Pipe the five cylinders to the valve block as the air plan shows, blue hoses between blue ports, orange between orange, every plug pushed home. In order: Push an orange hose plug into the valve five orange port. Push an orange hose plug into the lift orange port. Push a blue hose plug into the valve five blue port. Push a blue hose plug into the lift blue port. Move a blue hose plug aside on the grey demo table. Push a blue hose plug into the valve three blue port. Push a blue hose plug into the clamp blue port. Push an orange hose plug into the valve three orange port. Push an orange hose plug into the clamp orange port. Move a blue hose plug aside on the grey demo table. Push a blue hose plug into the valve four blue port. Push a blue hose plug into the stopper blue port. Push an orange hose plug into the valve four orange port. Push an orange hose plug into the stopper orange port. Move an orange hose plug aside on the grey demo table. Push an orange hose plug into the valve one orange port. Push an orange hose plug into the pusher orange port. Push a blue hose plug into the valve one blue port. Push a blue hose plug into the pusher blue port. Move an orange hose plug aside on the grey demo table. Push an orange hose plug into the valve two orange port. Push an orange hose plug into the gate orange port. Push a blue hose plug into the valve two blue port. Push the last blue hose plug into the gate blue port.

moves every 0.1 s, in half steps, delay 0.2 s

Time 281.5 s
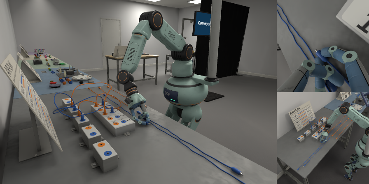C517 R516594430544574449451567556018t500529602i512497643m490496640e522475496

hold
hold
R500472500
R500442500501498504500
R497422503509488524500
R491414505518476549500
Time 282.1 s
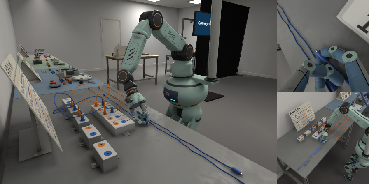C517 R516592430544574449452567556018t500529603i512497643m490496641e522473497

R477416513522470565500
R460426519524468570500
R448440526524468572500
R443450530524468572500
R443460531525468568500
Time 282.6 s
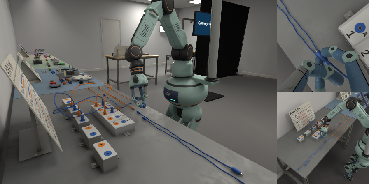C517 R510572434514594469419529551018t500529603i512497643m490496641e538453503

R445468531523470564500
R443474531523472562500
R444476533523472562500
R442478534523472562500
R438484535522472565500
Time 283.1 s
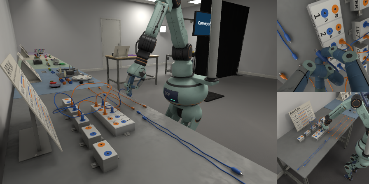C517 R493562444462592487409466525018t500529603i512497643m490496640e548445507

R435492537522472565500
R431514532516478550500
R427542529508486529500
R443566519
R467576508
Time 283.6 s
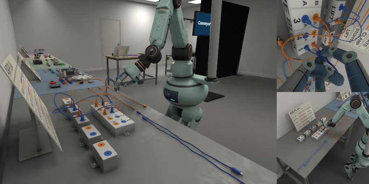C517 R475558453423562488438422494018t500529603i512497643m490496640e547447504

R484570502501500504500
R491558499
R493534498
R496514501
hold
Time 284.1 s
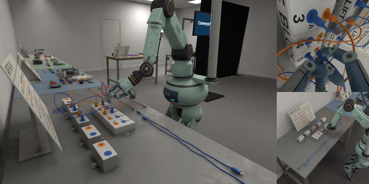C517 R466575455419558487443418491018t500529603i512497643m490496640e536460496

hold
hold
hold
hold
hold
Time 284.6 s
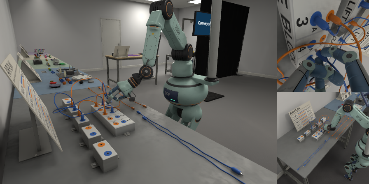C517 R465577456419558487443418491018t500529603i512497643m490496640e535462495

hold
hold
hold
hold
hold
